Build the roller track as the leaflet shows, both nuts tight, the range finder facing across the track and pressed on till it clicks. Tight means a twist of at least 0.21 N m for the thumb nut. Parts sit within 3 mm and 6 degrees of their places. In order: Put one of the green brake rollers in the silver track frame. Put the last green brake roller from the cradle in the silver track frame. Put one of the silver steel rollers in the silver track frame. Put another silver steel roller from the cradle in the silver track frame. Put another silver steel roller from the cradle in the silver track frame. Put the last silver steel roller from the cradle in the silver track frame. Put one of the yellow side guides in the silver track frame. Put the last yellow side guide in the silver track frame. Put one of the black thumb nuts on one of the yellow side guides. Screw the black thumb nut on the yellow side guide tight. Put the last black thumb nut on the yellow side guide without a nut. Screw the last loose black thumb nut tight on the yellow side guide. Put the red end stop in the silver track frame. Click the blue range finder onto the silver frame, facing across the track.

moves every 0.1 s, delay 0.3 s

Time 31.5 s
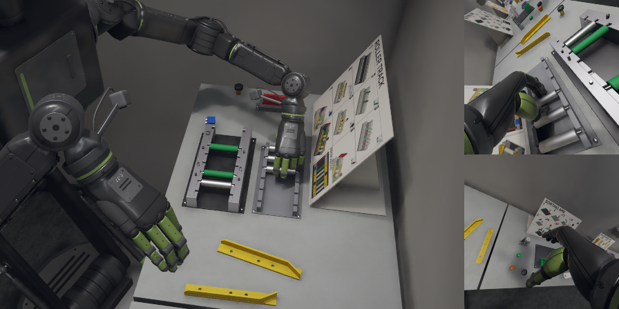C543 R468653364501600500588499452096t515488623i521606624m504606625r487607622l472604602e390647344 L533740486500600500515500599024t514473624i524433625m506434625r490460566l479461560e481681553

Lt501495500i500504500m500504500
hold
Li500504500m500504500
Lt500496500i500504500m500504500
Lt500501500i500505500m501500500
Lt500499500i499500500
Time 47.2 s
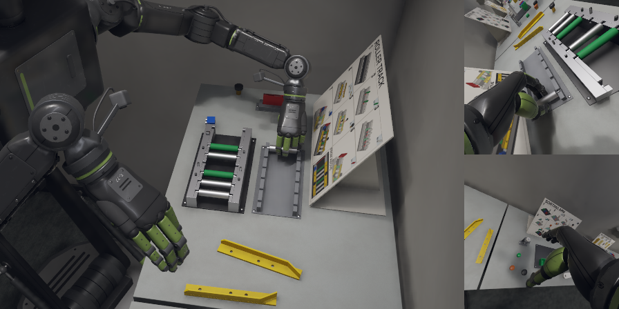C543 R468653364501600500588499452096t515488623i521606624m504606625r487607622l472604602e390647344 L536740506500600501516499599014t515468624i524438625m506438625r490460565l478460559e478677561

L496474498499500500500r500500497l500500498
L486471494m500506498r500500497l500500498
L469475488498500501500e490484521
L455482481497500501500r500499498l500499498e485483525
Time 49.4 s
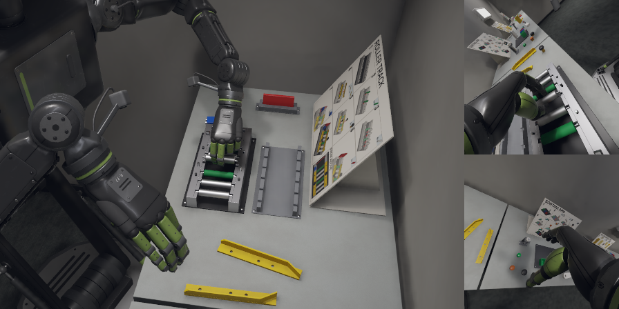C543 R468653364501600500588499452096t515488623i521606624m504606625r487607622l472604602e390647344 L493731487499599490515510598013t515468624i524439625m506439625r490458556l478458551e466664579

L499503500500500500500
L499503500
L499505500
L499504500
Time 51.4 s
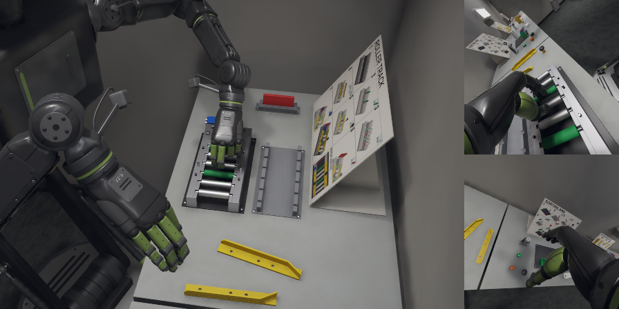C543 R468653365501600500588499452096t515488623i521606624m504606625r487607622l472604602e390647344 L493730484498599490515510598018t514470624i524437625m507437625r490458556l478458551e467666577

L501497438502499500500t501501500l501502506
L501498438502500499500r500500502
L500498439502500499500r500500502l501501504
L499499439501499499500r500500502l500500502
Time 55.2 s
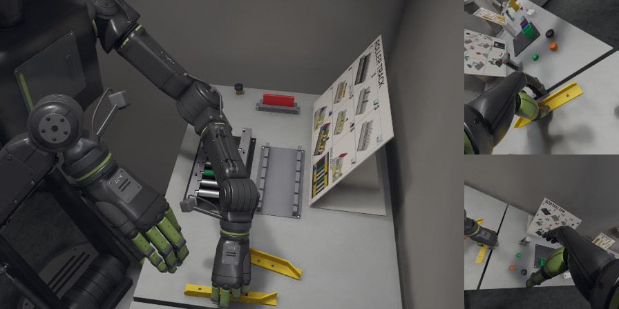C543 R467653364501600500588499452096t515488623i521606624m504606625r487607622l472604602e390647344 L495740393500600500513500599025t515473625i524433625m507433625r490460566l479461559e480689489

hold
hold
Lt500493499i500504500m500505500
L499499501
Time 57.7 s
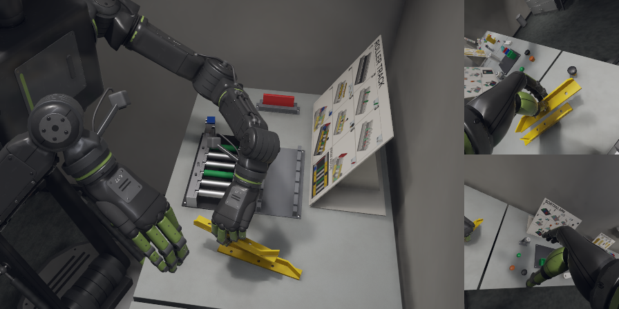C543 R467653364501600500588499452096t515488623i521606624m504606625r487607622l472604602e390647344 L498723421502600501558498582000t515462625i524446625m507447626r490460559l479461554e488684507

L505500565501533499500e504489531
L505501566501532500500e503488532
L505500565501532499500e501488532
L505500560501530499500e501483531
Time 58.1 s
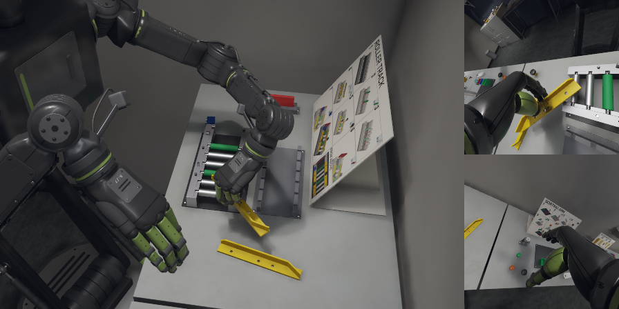C543 R467653364501600500588499452096t515488623i521606624m504606625r487607622l472604602e390647344 L500723449505600501589495545000t515462625i524446625m507447626r490459558l478459552e490681521

L504502552501526500500e502478528
L503504539500520500500e502481521
L501506524500512500500
L500506512501506500500
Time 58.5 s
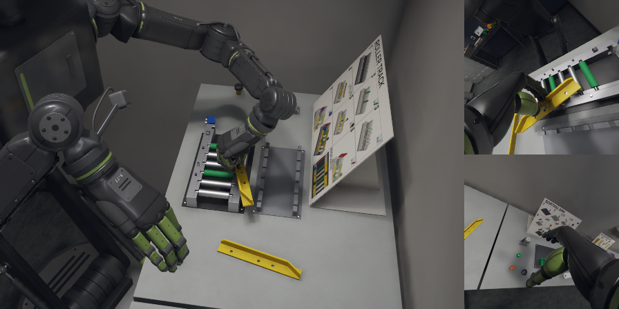C543 R467653364501600500588499452096t515488623i521606624m504606625r487607622l472604602e390647344 L502724475507600499600493501000t515461625i523445625m507447626r490459557l478459552e491675536

hold
L499501501
L499500500
hold
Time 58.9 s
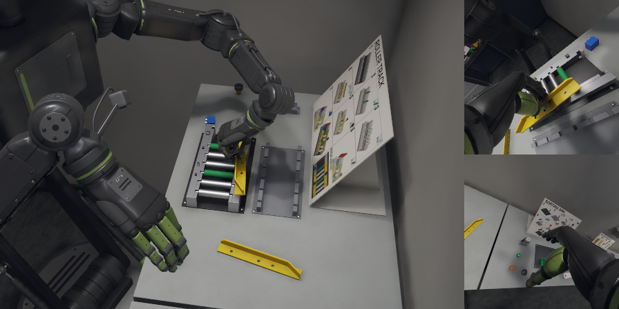C543 R467653364501600500588499452096t515488623i521606624m504606625r487607622l472604602e390647344 L503727484507600498599493485000t515461625i523445625m507447626r490459557l478459552e491671543

hold
hold
Lt499492497m499505497r500499500
hold
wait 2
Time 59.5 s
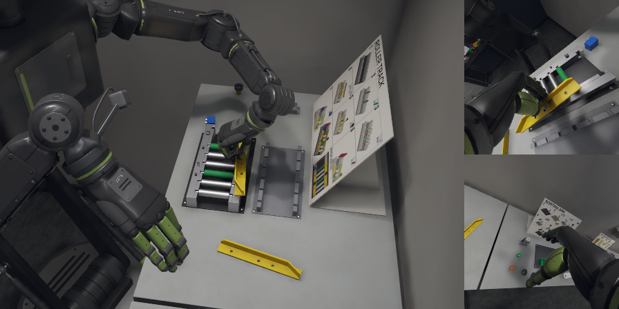C543 R467653364501600500588499452096t515488623i521606624m504606625r487607622l472604602e390647344 L503727484507600499599493485000t515461625i523445625m507447626r490459557l478459552e491671543

hold
L499499500
hold
L499499500
hold
L499499500
hold
L499497501499501501500
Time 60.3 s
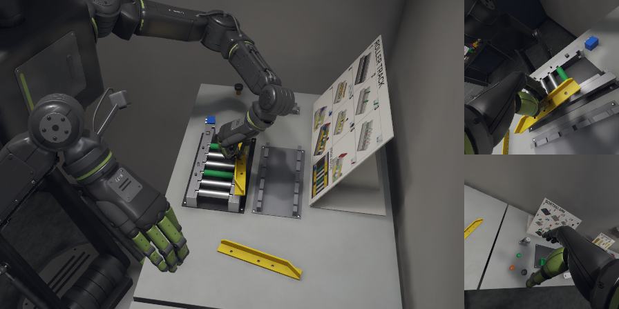C543 R467653364501600500588499452096t515488623i521606624m504606625r487607622l472604602e390647344 L503727484507600499599493485000t515462624i523446625m506447626r490458558l478459552e491671543

L499496501499502501500
L500497501498505503500
L500500500496507505500e503497495
L499501501497506504500
L499501501499504502500e503495497
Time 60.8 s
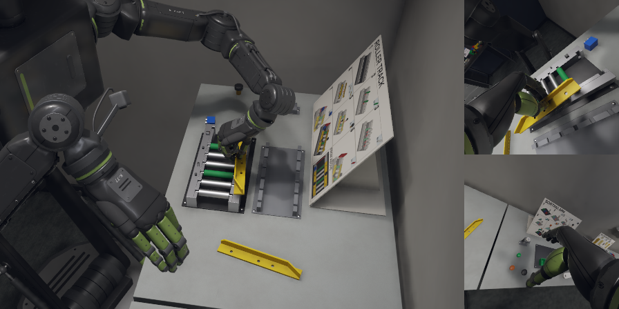C543 R467653364501600500588499452096t515488623i521606624m504606625r487607622l472604602e390647344 L503726484506600497598494483000t515462624i523446625m506448626r490458558l478459552e491671543

L499501501
hold
L499499500499500500500
hold
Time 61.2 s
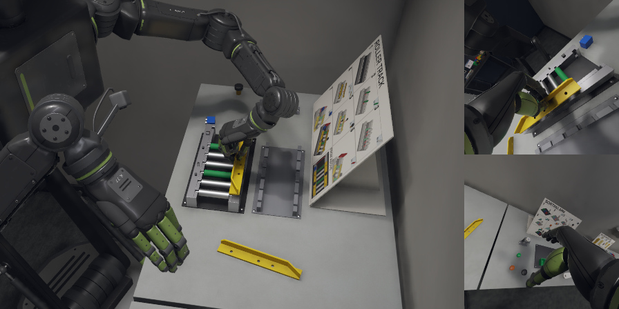C543 R468653364501600500588499452096t515488623i521606624m504606625r487607622l472604602e390647344 L503727484500600494597499475000t515462624i523446625m506447626r490458558l478459552e492669542

hold
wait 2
L499501501500500501500
L500503501
L500505501
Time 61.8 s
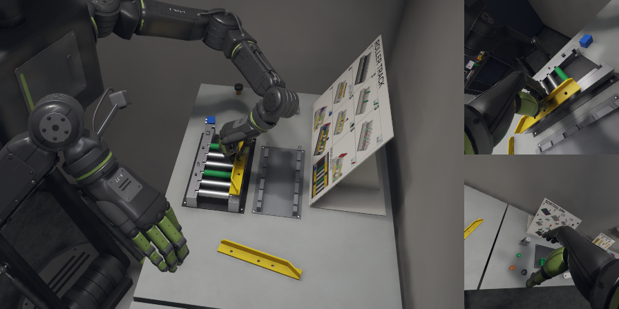C543 R467653364501600500588499452096t515488623i521606624m504606625r487607622l472604602e390647344 L503727484500600493597499475000t515462624i523446625m506447626r490458558l478459552e492669542

L499506500
L499506500
L499505500
L499504501
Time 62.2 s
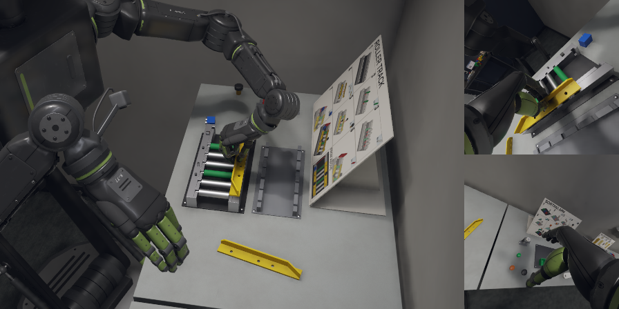C543 R467653364501600500588499452096t515488623i521606624m504606625r487607622l472604602e390647344 L503729484499600493597500475000t515462624i523446625m506447626r490458558l478459552e492670541

L499503501
hold
L499501500
hold
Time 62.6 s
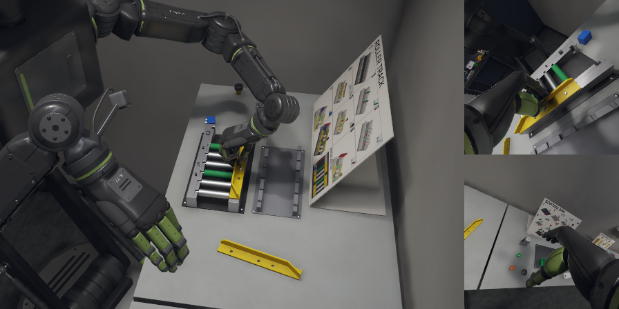C543 R467653364501600500588499452096t515488623i521606624m504606625r487607622l472604602e390647344 L503732484499600493597500475000t515462624i523446625m506448626r490458558l478459552e492671541

hold
L499500500t499496499i500501500m500502499
L499499500t500499500i500500501m500501500
L499494500t500502500i500498500m500498500
L499489499t500504500i500496500m500496500
L501481492500495500500t500509499i501490499m500487499r500500502l500500502
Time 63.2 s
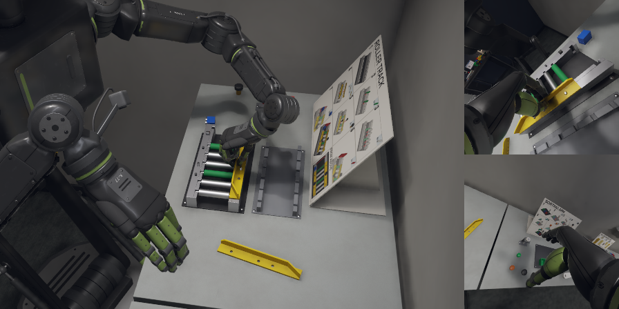C543 R467653364501600500588499452096t515488623i521606624m504606625r487607622l472604602e390647344 L503732484499600493597499475001t515462624i524445625m506447626r490458558l478459552e492671541

L503478482501488500500i500492500m500489500r500500503
L506484465502478500500t500505500m500493500r500500504l501502505
L510493449502468500500r500500504
L511498441502463500500r500500502l500501504e505503468
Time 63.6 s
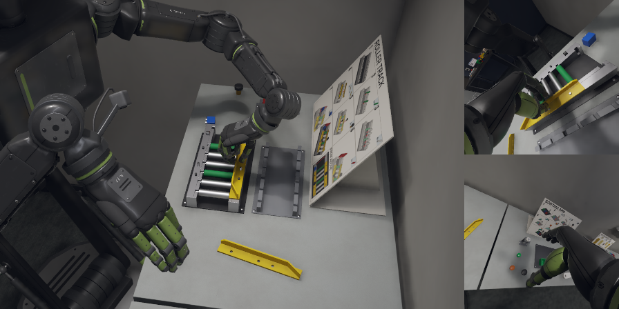C543 R467653364501600500588499452096t515488623i521606624m504606625r487607622l472604602e390647344 L504726482499600493598500480014t515468624i524439625m506439625r490458559l478459553e492670541

L512499439501461500500r500500502l500500502
L512499439501461500500r500500502l500500502
L512500439501461500500
L512501439501461500500r500501501
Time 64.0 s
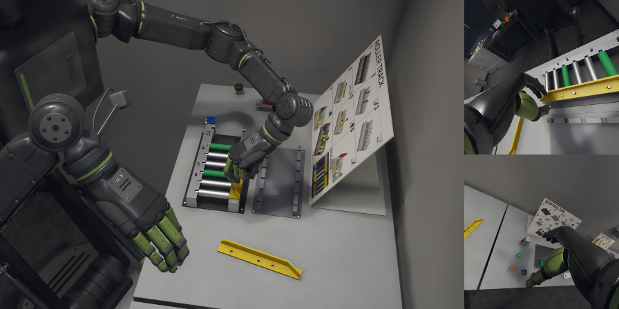C543 R468653364501600500588499452096t515488623i521606624m504606625r487607622l472604602e390647344 L508724459501600497596500528021t515471624i523436625m506435626r490458563l478461558e495670529

L512503442501463500500r500501501
L510510451500469500500
L508517463500476500500r500501501e495504477
L505518480500485499500
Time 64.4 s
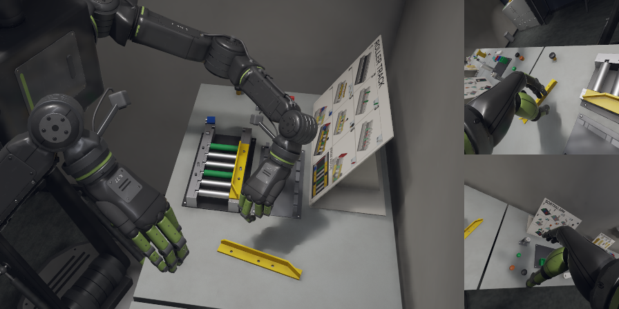C543 R467653364501600500588499452096t515488623i521606624m504606625r487607622l472604602e390647344 L514724433500600500565500576021t515471624i523436625m506435626r490459565l478461560e495672515

L502513493
L500508500499498499500
L500504501
hold
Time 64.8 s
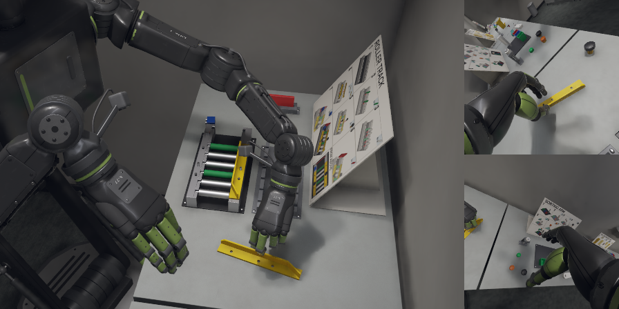C543 R467653364501600500588499452096t515488623i521606624m504606625r487607622l472604602e390647344 L517731419499600501539499592021t515471624i523436625m506435626r490460566l478461560e493674505

hold
hold
hold
hold
hold
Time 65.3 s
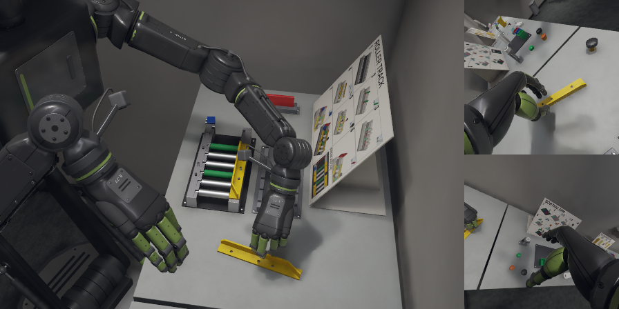C543 R467653364501600500588499452096t515488623i521606624m504606625r487607622l472604602e390647344 L517733419500600500539500592021t515471624i523436625m506435626r490460566l478461560e493675505

hold
L499499502
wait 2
L500498502
hold
L499499501t500502500i500497500m500498500
L497505502
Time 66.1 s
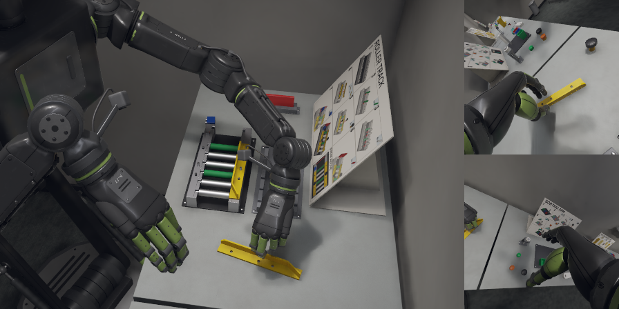C543 R467653364501600500588499452096t515488623i521606624m504606625r487607622l472604602e390647344 L517733419500600500539500592021t515471624i523436625m506435626r490460566l478461560e493675505

L496510502i500498500
L497514502
L499515501
L499513501
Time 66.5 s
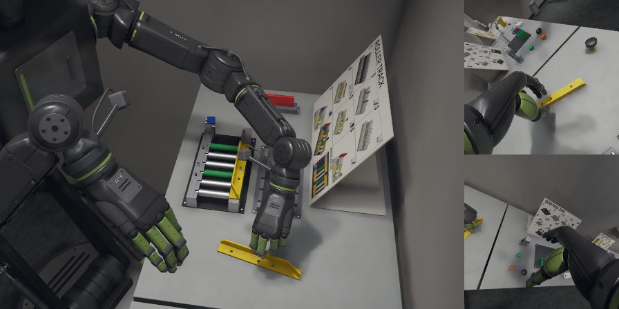C543 R467653364501600500588499452096t515488623i521606624m504606625r487607622l472604602e390647344 L517733419500600500539500592024t515473624i523434625m506434626r490460566l478461560e493676505

L499508501
L500504501
hold
hold
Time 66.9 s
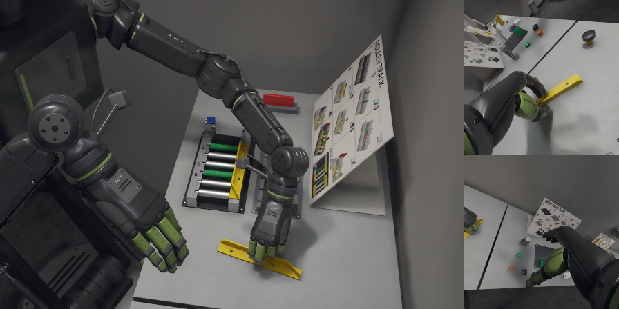C543 R467653364501600500588499452096t515488623i521606624m504606625r487607622l472604602e390647344 L517740420500600500539500592025t515473624i524433625m506433626r490460566l478461560e491679504

L499499502
hold
L499499501
hold
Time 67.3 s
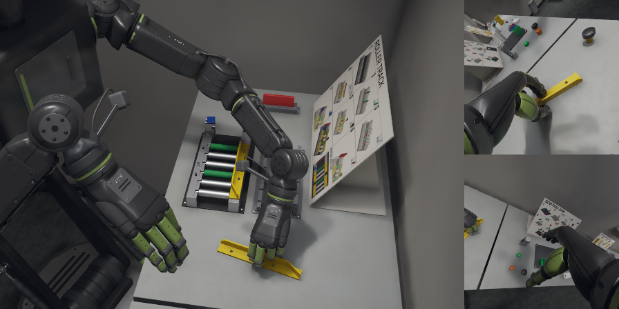C543 R467653364501600500588499452096t515488623i521606624m504606625r487607622l472604602e390647344 L517741419500600500539500592025t515473624i524433625m506433626r490460566l478461560e491679503

hold
Lt500495500i500505500m500506500
hold
Lt500495500i500505500m500506500
Lt500496500i500505500m500506500
Lt500496500i500505500m500506500
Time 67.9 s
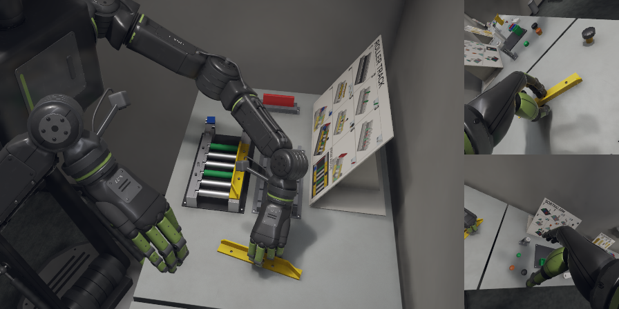C543 R467653364501600500588499452096t515488623i521606624m504606625r487607622l472604602e390647344 L517741420500600500539500592020t515471624i524436625m506436626r490460566l478461560e490679504

Lt500496500i500505500m500506500
Lt500496500i500505500m500506499
Lt500496500i500505500m500505499
Lt500495500i500506500
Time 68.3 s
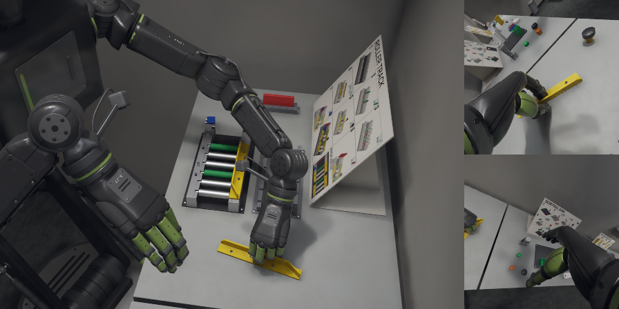C543 R467653364501600500588499452096t515488623i521606624m504606625r487607622l472604602e390647344 L517741420500600500539500592008t515466624i524442625m506444626r490460566l478461560e491679504

Lt500497499i500501499m500502499
Lt501493497i499502498m499504498r500500497l501499498
hold
L499496502t501491498i499504499m499505498r500500497l501500497
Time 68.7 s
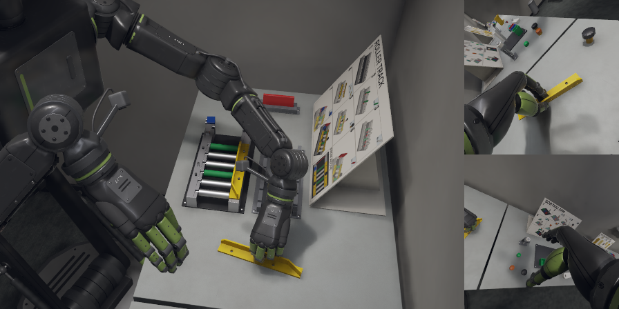C543 R467653364501600500588499452096t515488623i521606624m504606625r487607622l472604602e390647344 L517741419500600500539500592001t515463625i524447626m507447626r490460566l478461560e491679504

L499491502t500492498m500505498r500500497l500500498
L499482502499501500500l500500498
L498473504499502500500r500500497l500500498
L493466512500507500500
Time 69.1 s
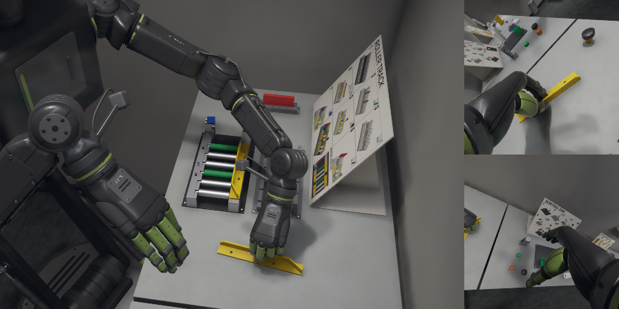C543 R467653364501600500588499452096t515488623i521606624m504606625r487607622l472604602e390647344 L516741420500600500539500592000t515462624i524446625m506448626r490460563l479461557e491679504

L487464525500514500500r500499497l500499498e509485522
L481471538499521501500e507488529
L475483549499528502500
L471493555499532502500r500499499l500499499
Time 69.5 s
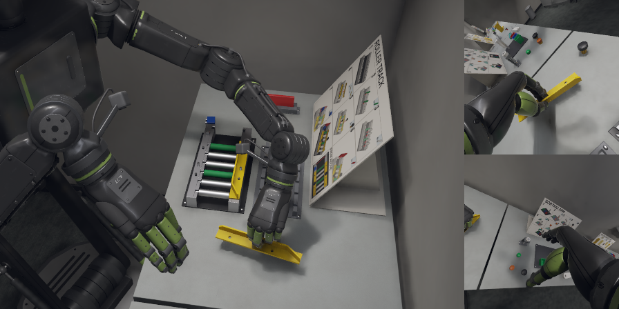C543 R467653364501600500588499452096t515488623i521606624m504606625r487607622l472604602e390647344 L514729423500600500546500589000t515462624i524447626m507448626r490460560l479460555e493676508

L470498557499533502500
L470499557499533502500
L471500556499533503500
L471500555500533503500e496495527
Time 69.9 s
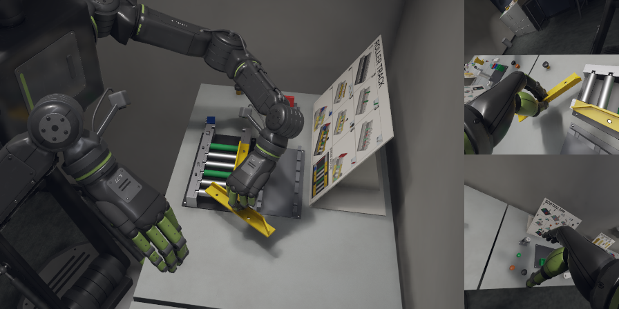C543 R467653364501600500588499452096t515488623i521606624m504606625r487607622l472604602e390647344 L504722444499600498578502563000t515462624i524447626m507448626r490459558l478459553e494673523

L470500555500532503500
L473500551500530502500
L476502544501526502500
L483505532501519502500
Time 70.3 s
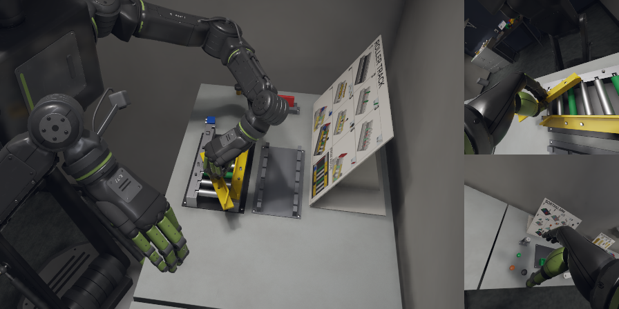C543 R467653364501600500588499452096t515488623i521606624m504606625r487607622l472604602e390647344 L491723468496600498598504519000t515462624i524447626m507448626r490458558l478459553e492672537

L491509517501510502500
L496509506
L498505501
L499502500
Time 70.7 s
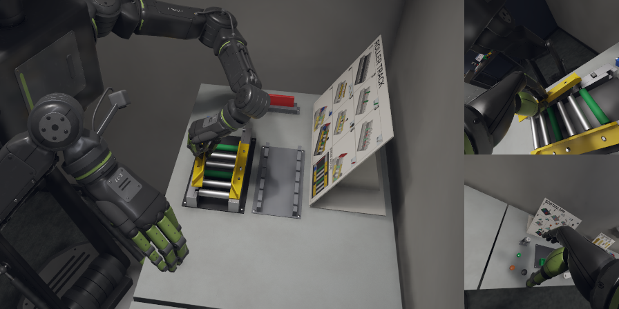C543 R467653364501600500588499452096t515488623i521606624m504606625r487607622l472604602e390647344 L482724484494600500599506486000t515462624i524447626m507448626r490458558l478459553e489671547

hold
hold
hold
hold
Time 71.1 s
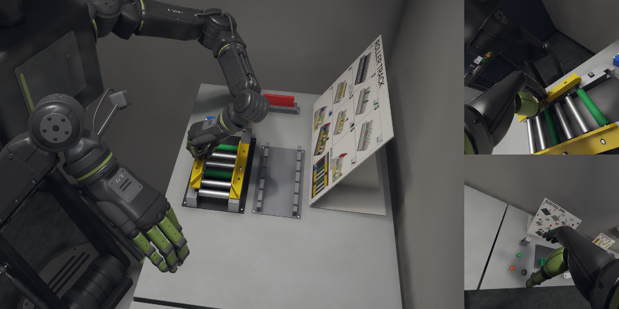C543 R468653364501600500588499452096t515488623i521606624m504606625r487607622l472604602e390647344 L482727484493600501599507485000t515462624i524447626m507448626r490458558l478459553e489672547

hold
hold
hold
L499499499
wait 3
L499499499500503500500
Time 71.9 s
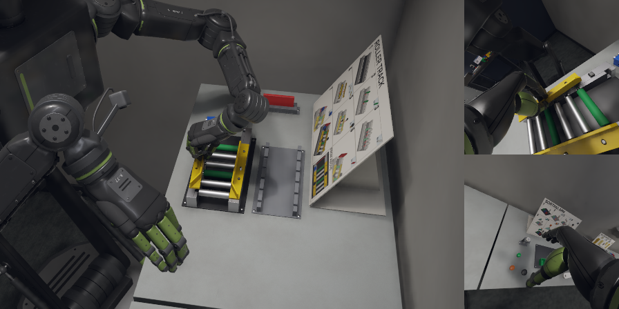C543 R467653364501600500588499452096t515488623i521606624m504606625r487607622l472604602e390647344 L482727484493600501599507485000t515462624i524447626m507448626r490458558l478459553e489672547

L499500498500505500500
L500501499500504500500
L500501500
L499503500
L498505501
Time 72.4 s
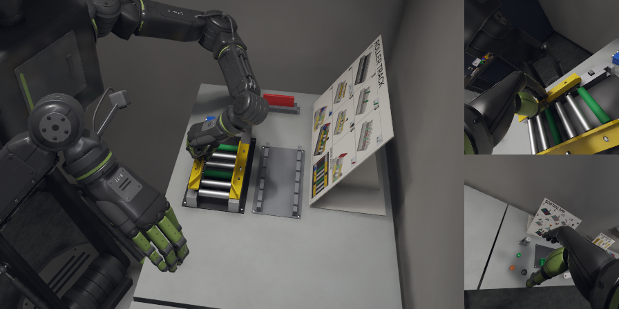C543 R467653364501600500588499452096t515488623i521606624m504606625r487607622l472604602e390647344 L482727484493600501598508481000t515462624i524447626m507448626r490458558l478459553e489673545

L499506501
L499505500
L499504500
L499503500
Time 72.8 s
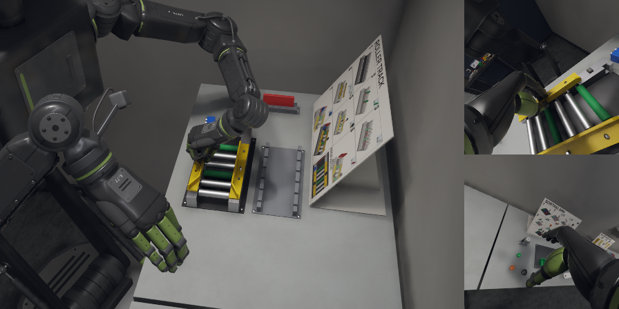C543 R467653364501600500588499452096t515488623i521606624m504606625r487607622l472604602e390647344 L482729483492600501598508479000t515462624i524447626m507448626r490458558l478459553e489673544

L499502500
L499501501
hold
hold
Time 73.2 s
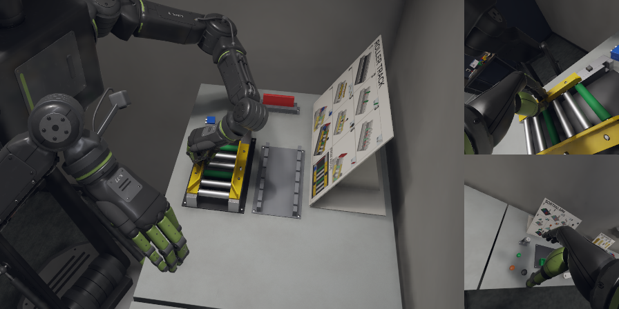C543 R467653364501600500588499452096t515488623i521606624m504606625r487607622l472604602e390647344 L482731483492600501598508480000t515462624i524447626m507448626r490458558l478459553e489674544

L500499500
hold
L499499500t500494498i500502499m499504498
Lt500498500i500501500m500501500
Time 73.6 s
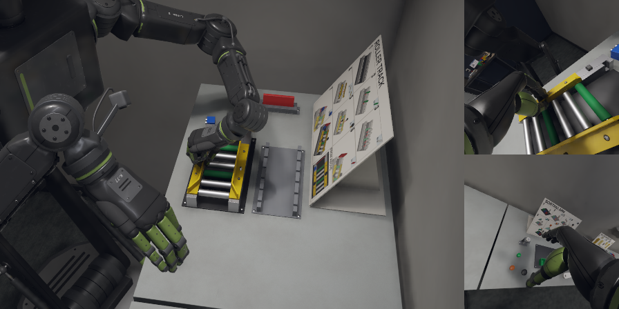C543 R467653364501600500588499452096t515488623i521606624m504606625r487607622l472604602e390647344 L482732484492600501598508480000t515462624i524447626m507448626r490458558l478459553e489674544

L499497500t500501500i500499500m500499500
L499493500t500503500i500497500m500497500
L499488499t500505500i500495500m500495500
L498483492500497500500t500510499i500489499m500488499r500500503l500500502
L495480482500492499500t500506500i500491500r500500504l501503503
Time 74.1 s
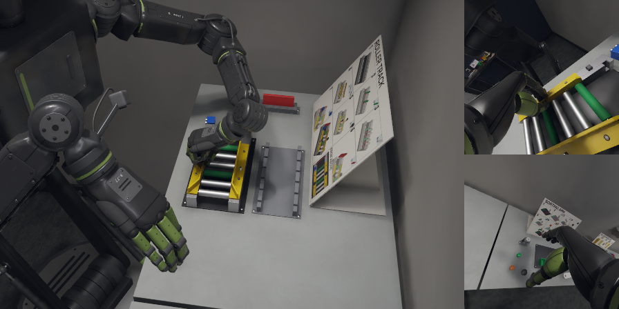C543 R467653364501600500588499452096t515488623i521606624m504606625r487607622l472604602e390647344 L482731483492600501598508480002t515463625i524446626m507447626r490458558l478459553e489674544

L491485465500485498500i500495500m500494500r500501503l501502504e506499483
L487493451500480498500m500499500r500500502l500500503e506504474
L486498443500477498500r500500502l500500503e505508469
L486499440500476498500r500500502
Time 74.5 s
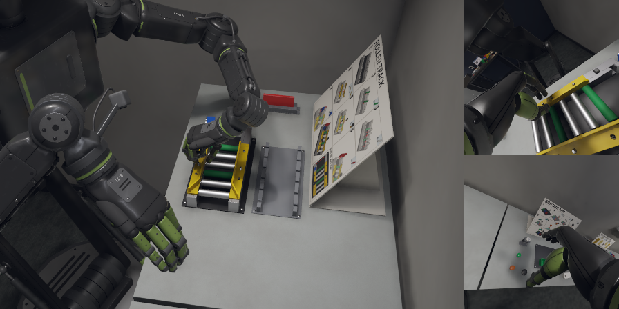C543 R467653364501600500588499452096t515488623i521606624m504606625r487607622l472604602e390647344 L481725479493600501599507485020t515471624i524436625m506436625r490458560l478459554e490673543

L485500440500476498500r500500502
L485500440500475498500r500500502l500500501
L485500441500475498500
L486500443500476498500
